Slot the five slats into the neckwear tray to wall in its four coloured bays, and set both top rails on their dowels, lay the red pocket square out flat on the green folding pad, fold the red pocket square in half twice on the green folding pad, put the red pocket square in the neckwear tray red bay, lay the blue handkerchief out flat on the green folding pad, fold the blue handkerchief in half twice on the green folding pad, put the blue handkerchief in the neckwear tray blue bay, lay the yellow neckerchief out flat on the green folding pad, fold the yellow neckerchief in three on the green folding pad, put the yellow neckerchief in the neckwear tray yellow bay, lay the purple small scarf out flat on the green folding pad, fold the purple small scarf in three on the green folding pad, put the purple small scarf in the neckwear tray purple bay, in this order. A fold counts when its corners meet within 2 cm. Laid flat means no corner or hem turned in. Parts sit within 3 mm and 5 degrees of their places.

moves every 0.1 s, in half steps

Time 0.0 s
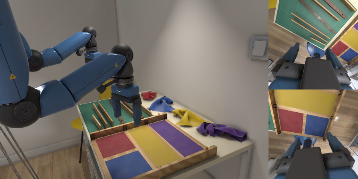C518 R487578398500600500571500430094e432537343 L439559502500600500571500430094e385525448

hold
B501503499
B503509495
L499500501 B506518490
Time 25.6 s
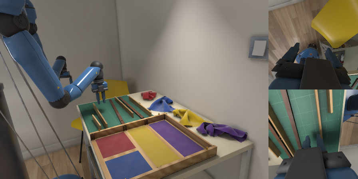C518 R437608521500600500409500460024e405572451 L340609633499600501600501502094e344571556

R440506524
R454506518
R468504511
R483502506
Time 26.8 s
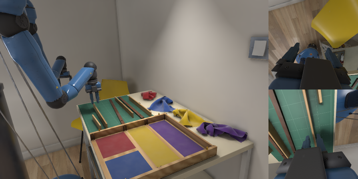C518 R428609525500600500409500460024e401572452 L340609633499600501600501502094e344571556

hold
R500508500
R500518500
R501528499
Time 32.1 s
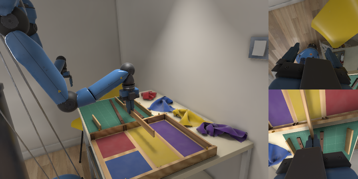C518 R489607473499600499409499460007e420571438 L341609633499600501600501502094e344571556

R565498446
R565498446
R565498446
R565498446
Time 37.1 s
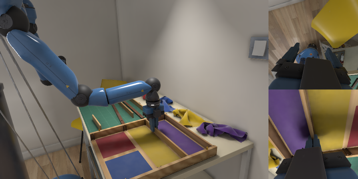C518 R516621451500600499409500460007e438564433 L340609633499600501600501502094e344571556

hold
hold
hold
hold
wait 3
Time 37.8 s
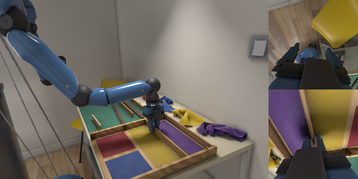C518 R516621451500600499409500460024e438564433 L340609633499600501600501502094e344571556

R500490500
R500478500
R500466500
R500458500
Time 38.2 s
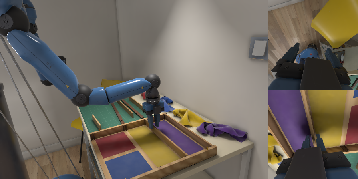C518 R516616451500600499409500460024e438564433 L341609633499600501600501502094e344571556

R497454503
R493456510
R486466525
R478478542
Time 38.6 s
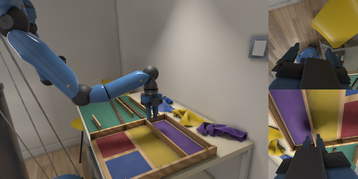C518 R514608454500600499409500459024e438563434 L341609633499600501600501502094e344571556

R467490560
R459498571
R458498576
R458496576
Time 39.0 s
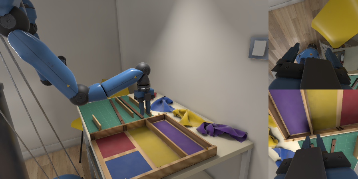C518 R505606471500600499409500460024e434565439 L340609633499600501600501502094e344571556

R458496576
R460498577
R460496577
R460496577
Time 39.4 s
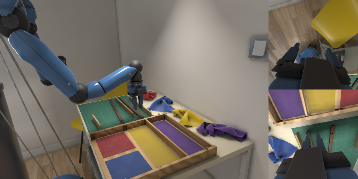C518 R496606488500600499409500460024e431565446 L341609633499600501600501502094e344571556

R460498577
R460498577
R458498576
R458502576
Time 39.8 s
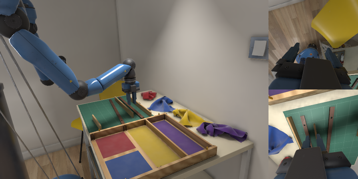C518 R487606505500600499409499460024e428563453 L341609633499600501600501502094e344571556

R460504577
R460504577
R458506576503500500500
R461504575
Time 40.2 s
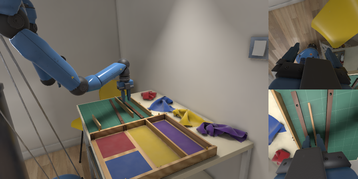C518 R478607522500600499409500460024e426560462 L341609633499600501600501502094e344571556

R461504575
R463504577
R461506575
R462506574
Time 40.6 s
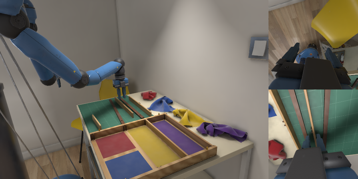C518 R470608539500600499409500460024e425554472 L341609633499600501600501502094e344571556

R466506567
R470502557
R476502541
R484502529
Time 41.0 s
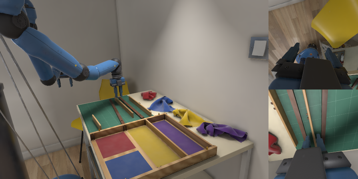C518 R464609550500600499408500460024e424547480 L340609633499600501600501502094e344571556

R492500515
hold
R500500500501500501500
hold
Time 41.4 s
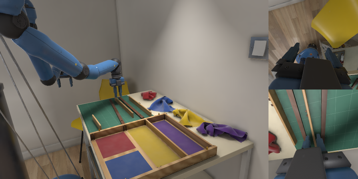C518 R463610552500600500409500460024e424546482 L341609633499600501600501502094e344571556

hold
R500506500
R500516500
R500526500
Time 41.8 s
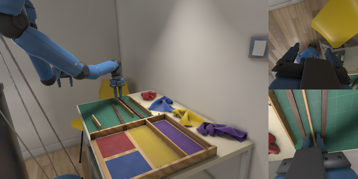C518 R463612552500600500409500460024e424546482 L340609633499600501600501502094e344571556

R501534499
R500540497
R499538499
R500528500
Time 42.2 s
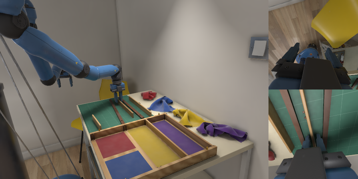C518 R463620551499600500409499460024e425544483 L341609633499600501600501502094e344571556

R500516500
R500508500
hold
hold
R500498500500500500476
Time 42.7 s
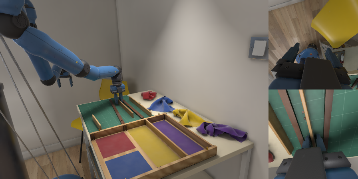C518 R464622551500600500409500460024e426543484 L340609633499600501600501502094e344571556

hold
hold
hold
hold
hold
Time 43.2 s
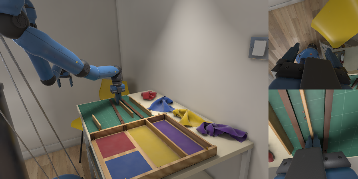C518 R464622551500600500409500460007e426543484 L340609633499600501600501502094e344571556

hold
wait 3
R500490500
R500478500
R500466500
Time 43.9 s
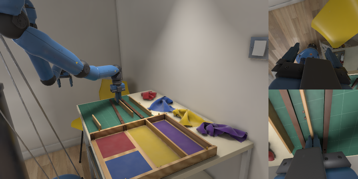C518 R464620551499600500409500460007e425544483 L341609633499600501600501502094e344571556

R499456499
R500450497500498500500
R503450494500496500500
R508460485500492500500
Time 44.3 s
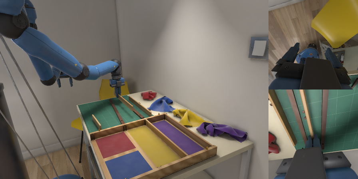C518 R464611551500600501409500459007e424547481 L340609633499600501600501502094e344571556

R514472472497484500500
R522484458497476500500
R527494446500470500500
R528500442500466500500
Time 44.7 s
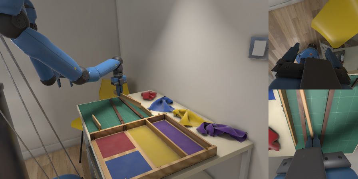C518 R467605544500600500416500446007e425552475 L340609633499600501600501502094e344571556

R528498442500466500500
R528498442500466500500
R530498441497466500500
R530498441499466499500
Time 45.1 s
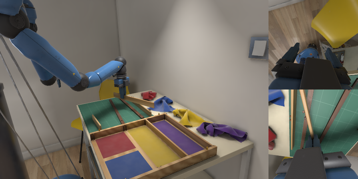C518 R475605529499600500436500423007e426557467 L340609633499600501600501502094e344571556

R528498442500466500500
R528498442500464500500
R528500442499464499500
R530500441499466499500
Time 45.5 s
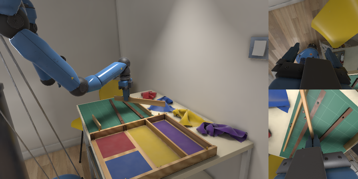C518 R481605517500600501459500409007e427561459 L341609633499600501600501502094e344571556

R530500441499466499500
R530500441500466500500
R530498441500466500500
R530496441499466499500
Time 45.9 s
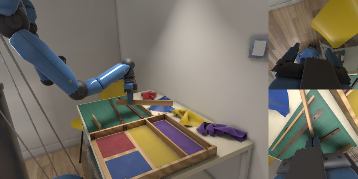C518 R487605505500600501481501402007e428564453 L340609633499600501600501502094e344571556

R530498441497466500500
R530498441500466500500
R530498441500466500500
R530498441499466499500
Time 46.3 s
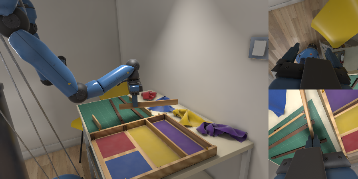C518 R494605490499600501511501401007e430565447 L341609633499600501600501502094e344571556

R528498442499466499500
R527500443500466500500
R524500444500466500500
R521500444499466499500
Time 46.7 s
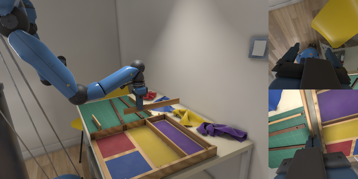C518 R500605477499600500537501407007e431566442 L341609633499600501600501502094e344571556

R516500447499466499500
R510500447500464500500
R507500447500464500500
R506502449500466500500
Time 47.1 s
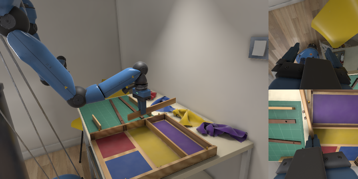C518 R503605465499600500561500420007e431567437 L341609633499600501600501502094e344571556

R508502450499466499500
R508502450499466499500
R508502450500466500500
R508502450500466500500
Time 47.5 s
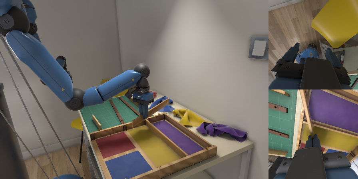C518 R504606454500600500579500439007e431568433 L341609633499600501600501502094e344571556

R506500452500466500500
R505500450500466500500
R506500449500466500500
R506502449500466500500
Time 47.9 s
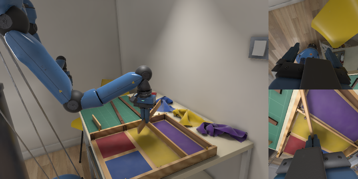C518 R506606444500600500591500459007e430568429 L341609633499600501600501502094e344571556

R506502449500466500500
R505502447501466499500
R503502446500466497500
R499502442499466499500
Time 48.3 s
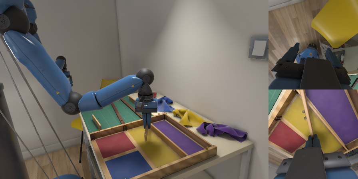C518 R507607431500600500599500488007e430569425 L341609633499600501600501502094e344571556

R494500438500466500500
R490500437500466500500
R488502435500464500500
R490502434499464499500
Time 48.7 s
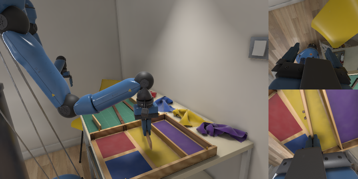C518 R505607419500600500599500511007e428570420 L341609633499600501600501502094e344571556

R491502435499466499500
R490504442500470500500
R491506454500476500500
R494510471499484501500
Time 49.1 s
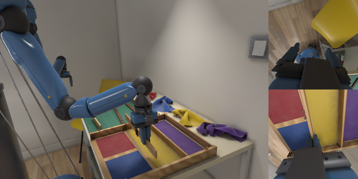C518 R503608405501600500593499537007e426570416 L341609633499600501600501502094e344571556

R498514485499492501500
R500512494
R499510499
hold
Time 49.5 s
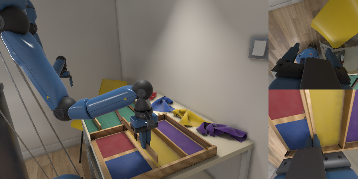C518 R503611403500600500591500541007e426571415 L341609633499600501600501502094e344571556

hold
hold
R503500497
R505504494
